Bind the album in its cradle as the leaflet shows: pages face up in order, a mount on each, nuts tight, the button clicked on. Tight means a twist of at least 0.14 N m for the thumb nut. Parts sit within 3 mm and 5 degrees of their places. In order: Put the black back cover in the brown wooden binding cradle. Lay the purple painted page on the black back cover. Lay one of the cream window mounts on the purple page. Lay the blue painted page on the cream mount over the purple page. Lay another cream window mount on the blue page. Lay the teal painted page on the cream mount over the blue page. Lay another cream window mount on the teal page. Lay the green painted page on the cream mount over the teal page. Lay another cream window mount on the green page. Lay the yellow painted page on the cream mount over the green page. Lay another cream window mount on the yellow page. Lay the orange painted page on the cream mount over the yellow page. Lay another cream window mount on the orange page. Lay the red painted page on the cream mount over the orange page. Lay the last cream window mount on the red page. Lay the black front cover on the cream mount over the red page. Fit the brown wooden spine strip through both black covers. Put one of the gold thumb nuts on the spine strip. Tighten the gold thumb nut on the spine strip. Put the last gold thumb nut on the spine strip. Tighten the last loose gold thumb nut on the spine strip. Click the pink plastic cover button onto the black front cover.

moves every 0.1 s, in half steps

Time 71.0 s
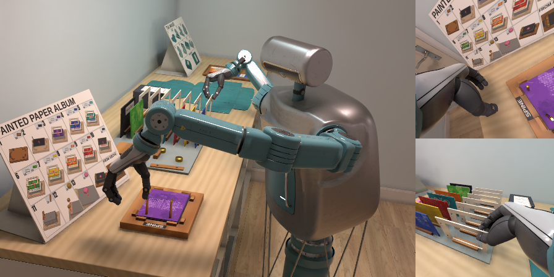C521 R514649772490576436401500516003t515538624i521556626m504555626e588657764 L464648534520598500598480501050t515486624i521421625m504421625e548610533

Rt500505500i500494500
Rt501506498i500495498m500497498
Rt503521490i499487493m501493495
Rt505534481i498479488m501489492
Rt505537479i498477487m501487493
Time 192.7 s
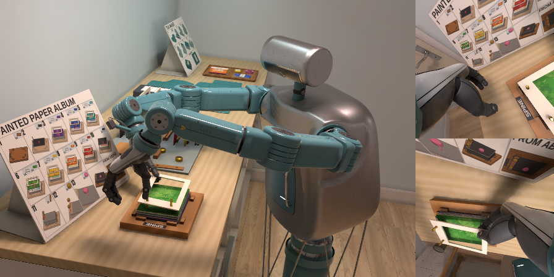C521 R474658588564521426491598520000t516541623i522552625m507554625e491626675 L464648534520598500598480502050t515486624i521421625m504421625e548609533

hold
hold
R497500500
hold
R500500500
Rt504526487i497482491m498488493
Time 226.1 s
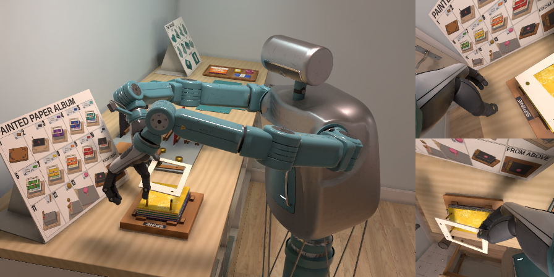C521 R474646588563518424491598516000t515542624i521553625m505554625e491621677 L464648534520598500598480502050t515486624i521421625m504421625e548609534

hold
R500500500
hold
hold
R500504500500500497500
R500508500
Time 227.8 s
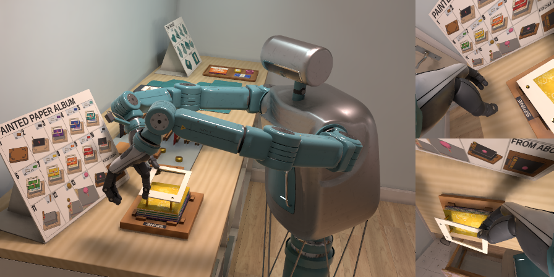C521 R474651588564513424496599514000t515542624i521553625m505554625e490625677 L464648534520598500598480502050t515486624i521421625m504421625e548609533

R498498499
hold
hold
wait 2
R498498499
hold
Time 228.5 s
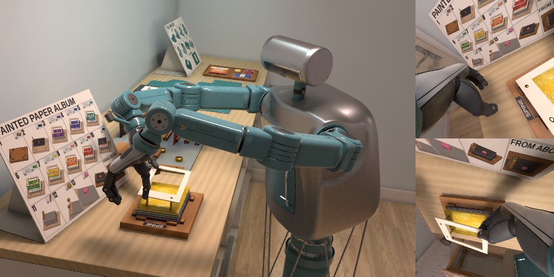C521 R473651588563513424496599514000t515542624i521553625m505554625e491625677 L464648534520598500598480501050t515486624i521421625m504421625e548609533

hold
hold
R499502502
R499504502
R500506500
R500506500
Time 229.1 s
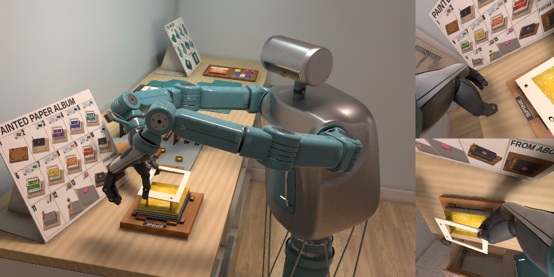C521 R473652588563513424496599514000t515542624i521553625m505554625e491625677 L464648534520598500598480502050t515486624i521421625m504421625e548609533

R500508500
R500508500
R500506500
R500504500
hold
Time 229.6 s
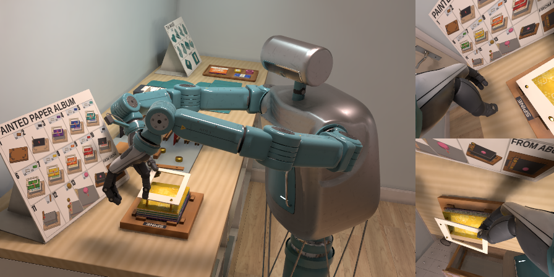C521 R473653588563513424496599514000t515542624i521553625m505554625e490626677 L464648534520598500598480502050t515486624i521421625m504421625e548609533

hold
hold
R500502500
R500504500
R502506501
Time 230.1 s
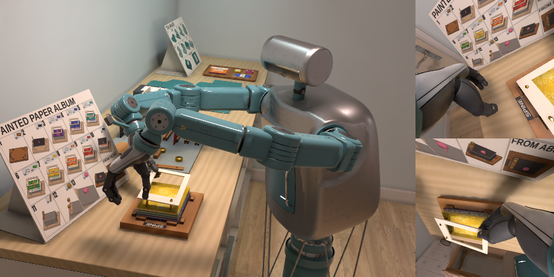C521 R473654588563513424496599514000t515542624i521553625m505554625e490626677 L464648534520598500598480502050t515486624i521421625m504421625e548609533

R502508501
R500508500
R498508499
R500508500
R500506500
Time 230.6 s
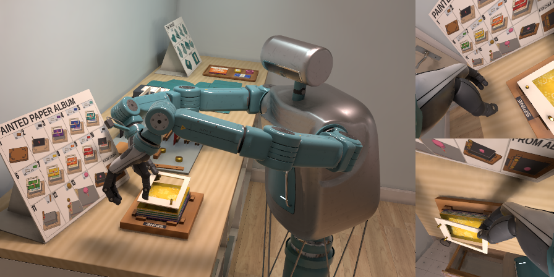C521 R473656588563513424496599514000t515542624i521553625m505554625e490628677 L464648534520598500598480502050t515486624i521421625m504421625e548609533

R500504500
R501504498
hold
hold
Rt505528486i499481491m500491496
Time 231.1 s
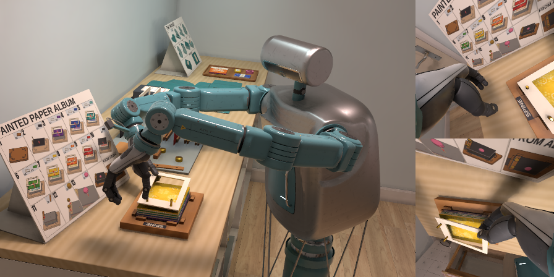C521 R473657588563513424496599514000t516542624i521553625m505554625e490628677 L464648534520598500598480502050t515486624i521421625m504421625e548609533

R500500500t502510497i500493498m500497499
Rt500499500i500501500m500501500
Rt500499500i500501500m500501500
Rt500499499i500502499m500502499
Rt500499499i500502499m500503500
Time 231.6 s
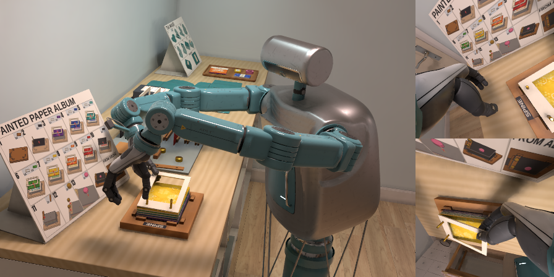C521 R473657588563513424496599514001t516539625i521556625m505554625e490628677 L464648534520598500598480502050t515486624i521421625m504421625e548609533

Rt500494499i500505499m500507500
Rt499493500i500505500m500509501
Rt500495500m499510501
Ri500501501m499510502
Rm499510503
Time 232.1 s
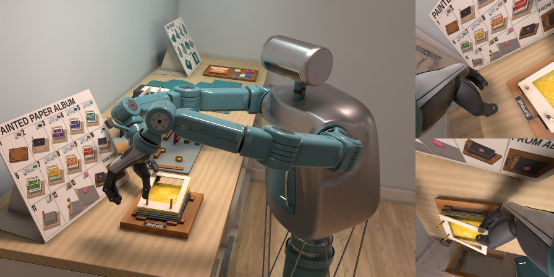C521 R473656588563513424496599514012t515533624i521561625m504559623e490628677 L464648534520598500598480502050t515486624i521421625m504421625e548609533

Rm499510503
Rm499510503
Rt500500501m499510503
Rm499510503
Rm500510503
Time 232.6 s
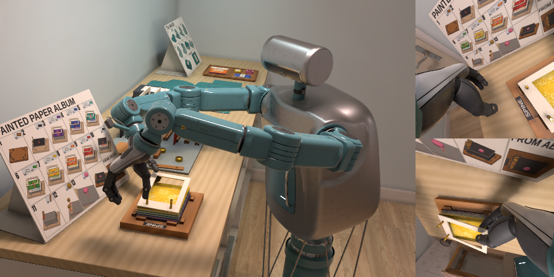C521 R473656588563513424496599514013t515533624i521561625m503561624e490628677 L464648534520598500598480502050t515486624i521421625m504421625e548609533

Rm500510503
hold
R500506503
R501506508m501510503
R504506515
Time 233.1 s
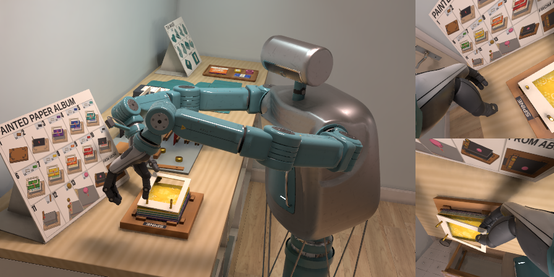C521 R474656589563514424496599514015t515533625i521561625m504565626e490628678 L464648534520598500598480502050t515486624i521421625m504421625e548609533

R505504521m501509503
R505500521498500499500m500503501
R504498522m500494499
R502498521m500491498
R502498518t500499500i500501500m500492498
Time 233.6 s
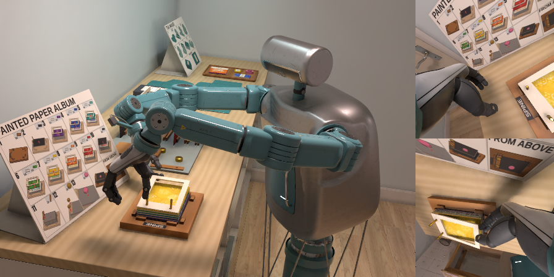C521 R475656595563513424496599513015t515533625i521561625m504564627e488629686 L464648534520598500598480501050t515486624i521421625m504421625e548609533

R504500512
R503500510m500498499
hold
hold
hold
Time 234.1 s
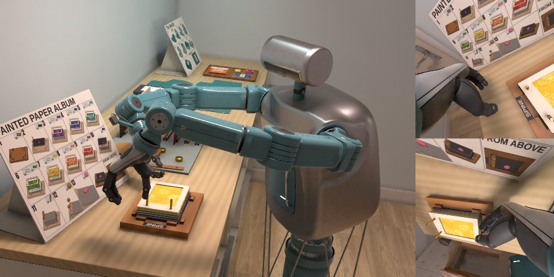C521 R475656596563513424496599513015t515532625i521561625m504562625e488629689 L464648534520598500598480502050t515486624i521421625m504421625e548609533

R501490520501500506500e497484525
R502478543502498514500
R501462567502498521500
R504454581503498527500t500499500i500501500m500501500
R504448588504498530500
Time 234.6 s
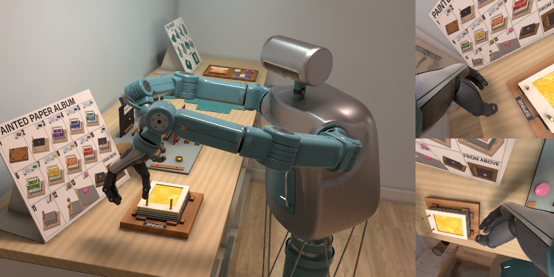C521 R476648612560525424479597515015t515532625i521562625m504562625e488622704 L464648534520598500598480501050t515486624i521421625m504421625e548609533

R504448591504496530500
R501450592504496530500e523462585
R499454592504496530500
R499458592504498530500
R497462594504498530500
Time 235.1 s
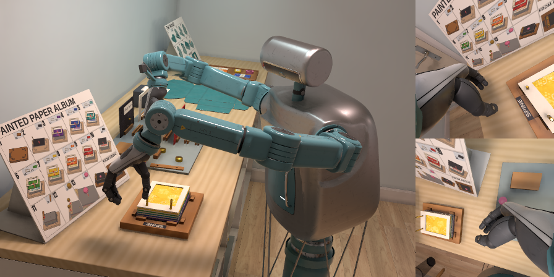C521 R475636637552544426452586517017t515531625i521562625m504563625e494614727 L464648534520598500598480501050t515486624i521421625m504421625e548609533

R496466595505496531500
R495470597504496532500e547490575
R492474597504496532500
R489476598505496535500
R488480597505498535500
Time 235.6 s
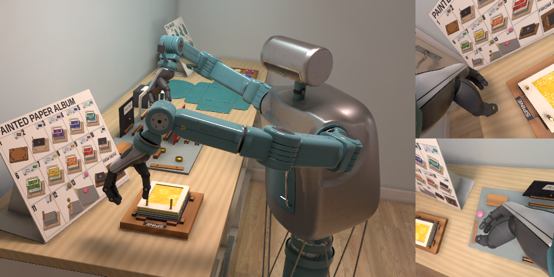C521 R472629663537560430427566518017t515531625i521562625m504563625e507613747 L464648534520598500598480501050t515486624i521421625m504421625e548609533

R488482597506498533500
R488484597504496532500
R488486597504496532500
R491492596504498532500
R492498597504498532500
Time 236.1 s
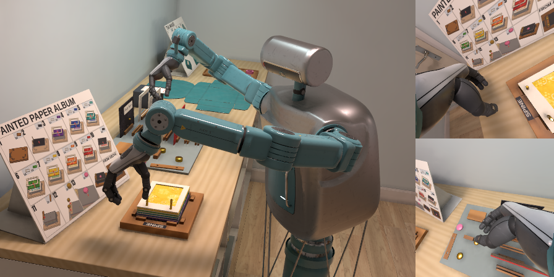C521 R469627689518571433410540518017t515531625i521562625m504563625e523619762 L464648534520598501598480501050t515486624i521421625m504421625e548609533

R494506599505498531500
R494514599504498530500
R495520597502498528500
R497524598503498527500e580538525 Le500502500
R498526599505498528500
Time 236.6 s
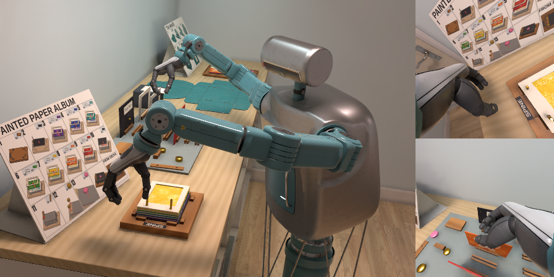C521 R467631716500576435403514517017t515531625i521562625m504563625e544628772 L464648534520598500598480502050t515486624i521421625m504421625e548609533

R498528596503498527500t500501500i500499500m500499500
R499536578503498520500
R501542554502500514500
R500540532501500508500e530520502
R501536513
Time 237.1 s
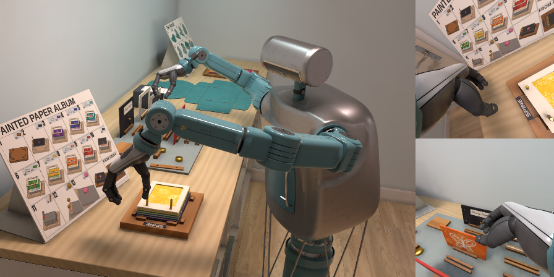C521 R466641732489576436401500516015t515532625i521562625m504562625e559635774 L464648534520598500598480502050t515486624i521421625m504421625e548609533

R499526504
R499518502
R500514500
R501514498
R503512500
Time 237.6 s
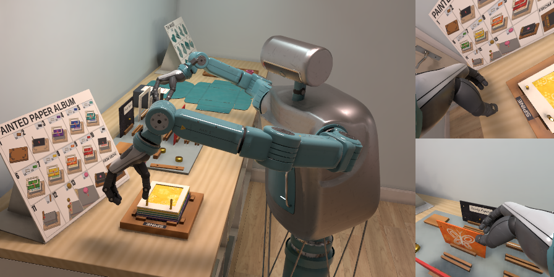C521 R466646732489576436401500516015t515532625i521562625m504562625e561636774 L464648534520598500598480502050t515486624i521421625m504421625e548609533

R504512498
R507512497
R508510499
R508510499
R508510499
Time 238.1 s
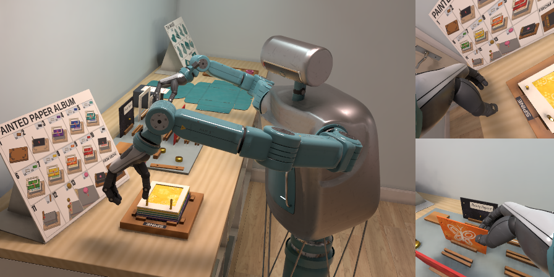C521 R468649732489576436401500517015t515532625i521562625m504562625e564637774 L464648534520598500598480501050t515486624i521421625m504421625e548609533

hold
hold
hold
Rt500506500i500495500m500495500
hold
Rt500506500i500495500m500495500
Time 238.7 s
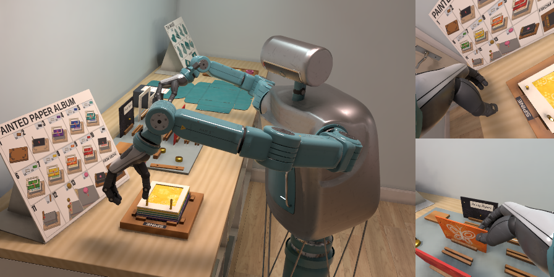C521 R469649732489576436401500517006t515537625i521558626m504558626e565637774 L464648534520598500598480502050t515486624i521421625m504421625e548609533

Rt500506500i500494500m500494500
Rt500506500i500495500m500495500
Ri500494500m500495500
Rt501516494i500491496m500496497
Rt503530485i499483491m500491494
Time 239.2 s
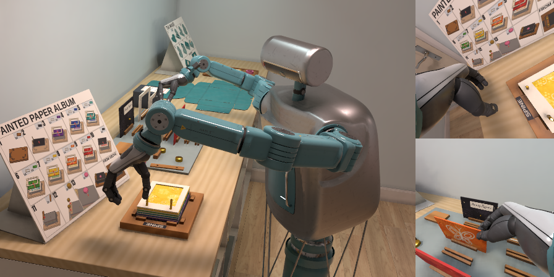C521 R469649732489576436401500517000t515539626i521553626m504554626e565637774 L464648534520598500598480502050t515486624i521421625m504421625e548609533

Rt505540476i498476486m501488492
Rt505538477
Rt505539478m501487493
R500490500t505538478i496475486m499486493
R500470500
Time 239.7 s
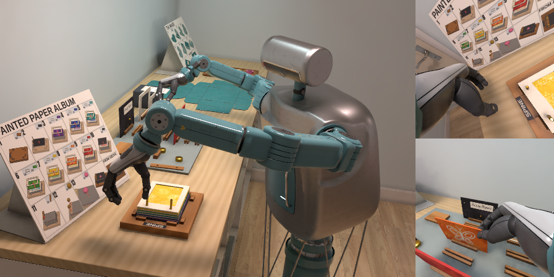C521 R468648732489576436401500517000t515542624i521553625m509554625e565637774 L464648534520598500598480502050t515486624i521421625m504421625e548609533

R501446496e477496501
R498426489
R499422474500500497500
R498430457
R498442440500500497500t507538478i497476487m496485492
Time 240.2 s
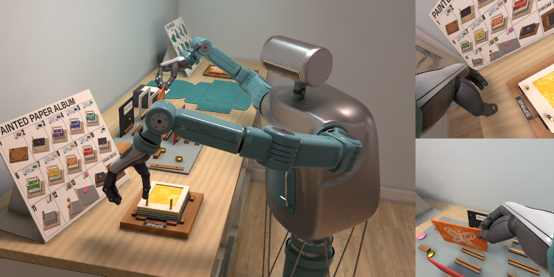C521 R468629725490576436401501517000t515542624i522553625m509554625e556633774 L464648534520598500598480502050t515486624i521421625m504421625e548609533

R499452426499500494500
R500458417499500492500
R500464417499500492500
R501470422497500490500
R502478425498500486500
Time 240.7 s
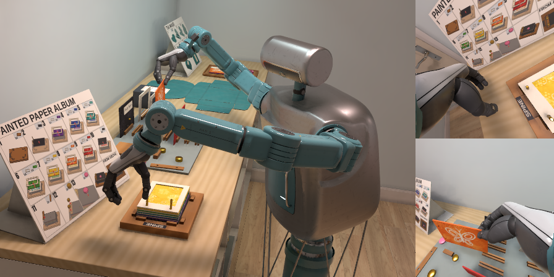C521 R469619704496576435402510517000t514542624i521553625m507554625e540625771 L464648534520598500598480502050t515486624i521421625m504421625e548609533

R501486430498502482500t509538478
R501494432496502478500
R502500438496502475500
R503508441496502470500e452474468
R503512443496502468500
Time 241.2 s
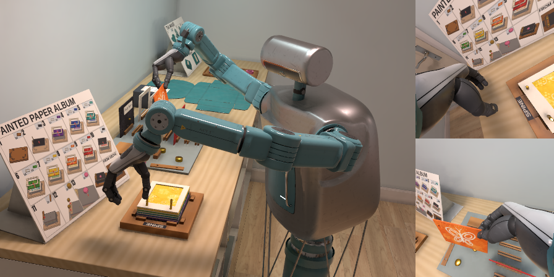C521 R470619686513574433407533518000t515542624i521553625m507554625e524618763 L464648534520598500598480502050t515486624i521421625m504421625e548609533

R503514443496502468500
R503516443496502468500
R503516443496502468500
R506516443495502469500
R505516445495504469500e467486464 Le500498500
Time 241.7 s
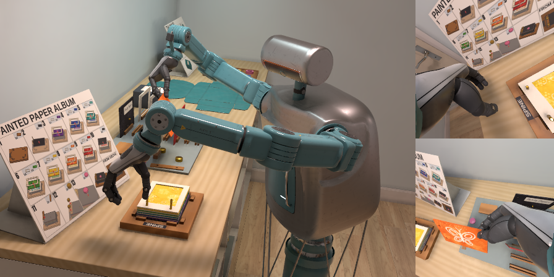C521 R472623672531565431420557518000t515542624i521553625m507554625e512614753 L464648534520598500598480502050t515486624i521421625m504421625e548609534

R505516445496504468500
R505516445496502468500t510538477m498485491
R504518442496502470500
R504518439496502470500
R502518435496502470500
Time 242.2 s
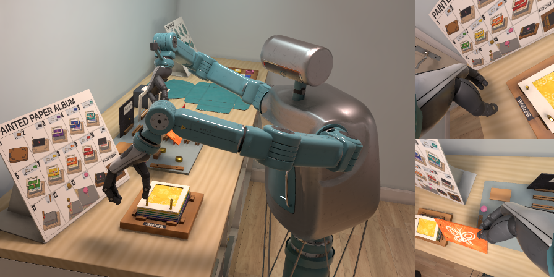C521 R474627655547550428443580518000t516542624i521553625m508554625e503613742 L464648534520598500598480502050t515486624i521421625m504421625e548609534

R503520431495504472500e467498450
R500522427497504473500
R498522423496502475500
R499522418495502477500
R501524415496502478500m497484491
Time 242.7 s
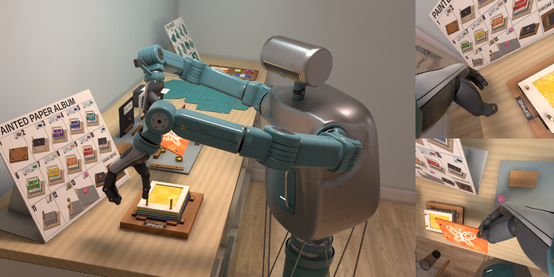C521 R474633634556535425464592516000t516542624i521553625m508554625e494614726 L464648534520598500598480502050t515486624i521421625m504421625e548609533

R501524412498502479500
R499526408498502479500e478508421
R499528408498502479500
R499526408497502480500
R496528409497504480500
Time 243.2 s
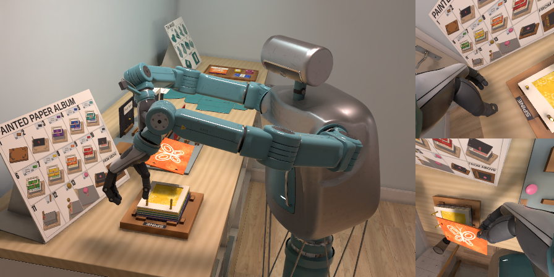C521 R474639612561524424481597515000t516542624i521553625m507553625e488618704 L464648534520598500598480502050t515486624i521421625m504421625e548609534

R496528409497504483500
R498526416498502486500
R499524426498502489500
R496520440497502493500
R497516456498502496500
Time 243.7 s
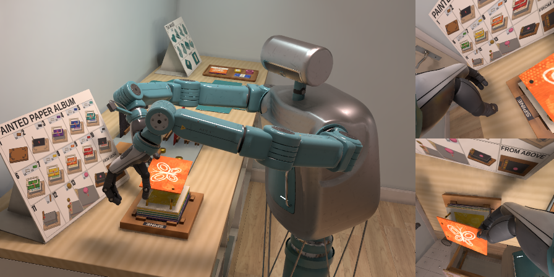C521 R474645590562514423494599513000t517542624i521553625m507553625e489623681 L464648534520598500598480502050t515486624i521421625m504421625e548609534

R500510473
hold
R498500499
R500500500501500498500
R500500500
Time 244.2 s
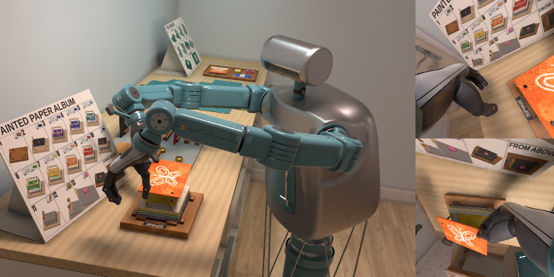C521 R474646587562514423495599514000t517542624i521553625m507553625e491623677 L464648534520598500598480501050t515486624i521421625m504421625e548609534

hold
hold
R499504502
R499510502497500500500
R502516504
R504520505496500502500e494508518
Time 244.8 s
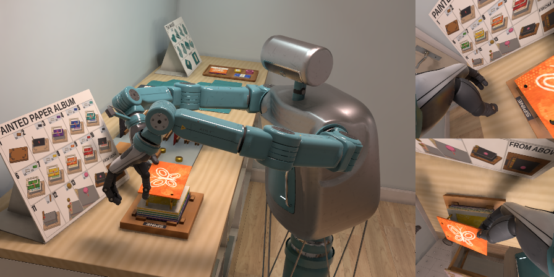C521 R473648587562513423495599513000t517542624i521553625m507553625e490625678 L464648534520598500598480502050t515486624i521421625m504421625e548609534

R502516504
R500512503
hold
hold
hold
R499500502
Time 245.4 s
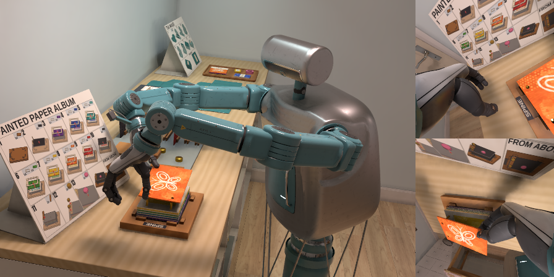C521 R474651588562512423494599511000t517542624i521553625m507553625e490626680 L464648534520598500598480502050t515486624i521421625m504421625e548609534

hold
hold
hold
R497500500
R497498500
hold
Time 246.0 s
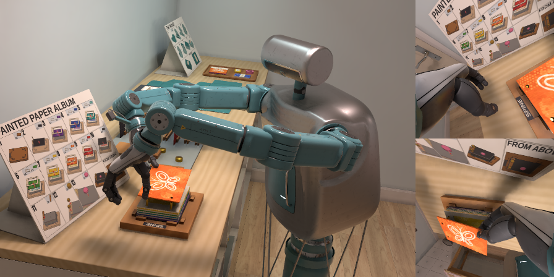C521 R473651588562512423494599511000t517542624i521553625m507553625e490626680 L464648534520598500598480502050t515486624i521421625m504421625e548608534

hold
hold
R500500500500502500500
R501498498
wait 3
R500502500
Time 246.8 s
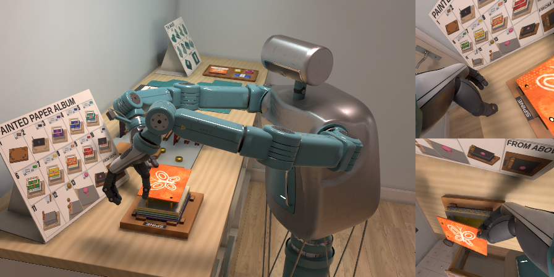C521 R473651588561513422494599512000t517542624i521553625m507553625e490625680 L464648534520598500598480502050t515486624i521421625m504421625e548608534

R500504500
R500506500
R500506500
R500508500
R500508500
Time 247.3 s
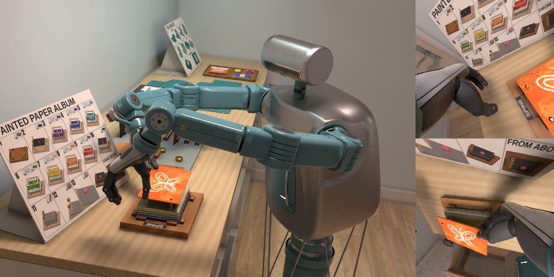C521 R473652588561513422494599511000t517542624i521553625m507553625e490626680 L464648534520598500598480502050t515486624i521421625m504421625e548608534

hold
R500502500
hold
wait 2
R500502500
R500504500
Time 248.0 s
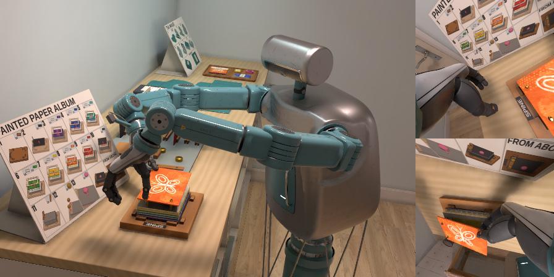C521 R473653588561513422494599511000t517542624i521553625m507553625e490627680 L464648534520598500598480502050t515486624i521421625m504421625e548608534

R500506500
R500508500
R500508500
R500508500
R500508500
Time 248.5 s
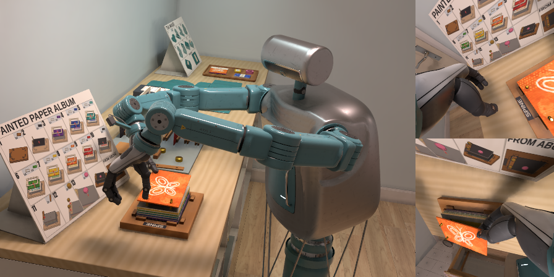C521 R473655588561513422494599511000t517542624i521553625m507553625e490628680 L464648534520598500598480502050t515486624i521421625m504421625e548608534

hold
R500502500
hold
hold
Rt505521491i499487494m498492496
Rt501500500i500499500m500499500
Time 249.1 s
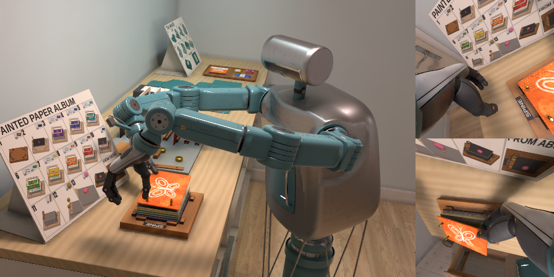C521 R473656588561513422494599511000t517542624i521554625m506553625e490628680 L464648534520598500598480502050t515486624i521421625m504421625e548608534

Rt500499500i500501500m501501500
Rt500499500i500501500m501502500
Rt500499499i500502499m501503499
Rt500498499i500502499
Rt499493499i500506499m500508500
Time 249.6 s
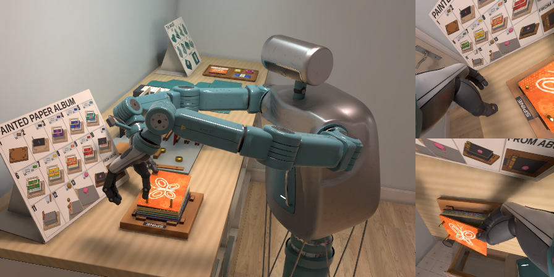C521 R473655588561512422494599511003t517538624i521556625m507555624e490628680 L464648534520598500598480502050t515486624i521421625m504421625e548608534

Ri500506500m498509501
Rt499496501i500503501m498510502
Rm498510502
Rt499501500m497509502
hold
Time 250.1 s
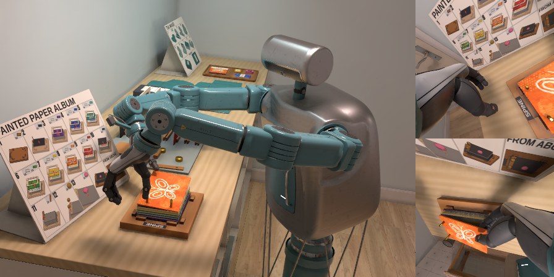C521 R473655588561513422494599511013t516533625i521561626m505561624e490628680 L464648534520598500598480502050t515486624i521421625m504421625e548608534

Rm497508503
hold
hold
R502504504m499507502
R503504510t500499501
R503504517t500499500
